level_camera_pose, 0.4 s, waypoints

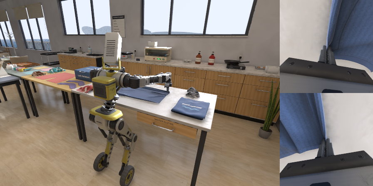R 334 604 1564, 9 98 15, 49 -18 86, 3. L -213 605 1878, 9 98 15, -49 18 -85, 4. Base. Camera 1448, 0 37 93, 100 -1 0
R583651641509598515549482586003 L447651719509598515451518415004 B500500500

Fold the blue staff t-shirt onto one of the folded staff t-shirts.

R584651641509598515549482586017 L447651719508598516451518415019
